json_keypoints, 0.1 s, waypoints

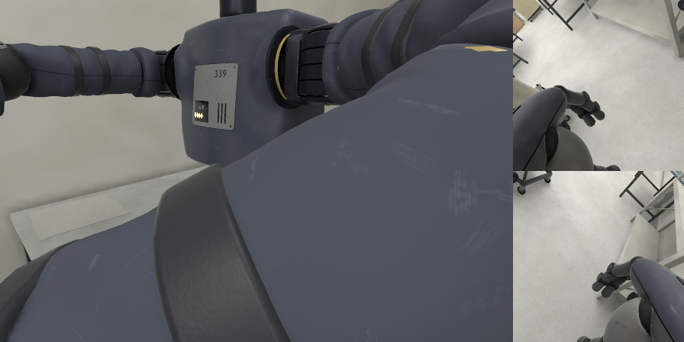R 604 78 902, 0 0 -100, 100 5 0, 58, tips 15 10 124, 24 83 126, 6 83 126, -10 40 66, -21 39 59. L 620 277 900, 0 0 -100, -98 22 0, 58, tips 15 -10 125, 24 -83 125, 6 -83 125, -10 -40 66, -22 -39 59. Base. Camera 472 434 1211, -70 -65 -29, -68 74 0
{"right": {"points": [604.1, 77.6, 1021.9, 565.1, 75.6, 901.9, 642.8, 79.6, 901.8], "thumb": [14.8, 10.3, 124.2], "index": [23.5, 83.0, 125.6], "middle": [6.0, 83.2, 125.7], "ring": [-9.8, 40.3, 66.1], "little": [-21.5, 39.5, 59.3]}, "left": {"points": [620.6, 277.8, 1020.4, 582.4, 285.9, 900.5, 658.5, 268.8, 900.4], "thumb": [15.2, -10.4, 124.5], "index": [23.7, -83.3, 125.5], "middle": [6.1, -83.4, 125.1], "ring": [-9.6, -39.8, 65.6], "little": [-21.6, -39.1, 59.1]}, "base": [0.0, 0.0, 0.000]}

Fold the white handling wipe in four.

{"right": {"points": [602.9, 77.5, 1022.6, 563.9, 75.8, 902.6, 641.9, 80.0, 902.7], "thumb": [14.8, 10.3, 124.6], "index": [23.5, 83.2, 125.6], "middle": [6.0, 83.3, 125.6], "ring": [-9.9, 40.3, 65.7], "little": [-21.3, 39.5, 59.4]}, "left": {"points": [619.6, 277.7, 1021.2, 581.4, 285.8, 901.1, 657.7, 268.7, 901.2], "thumb": [15.2, -10.1, 124.5], "index": [23.7, -83.5, 125.5], "ring": [-9.9, -40.2, 65.5], "little": [-21.4, -39.0, 59.1]}, "base": [3.8, 0.0, 0.001]}
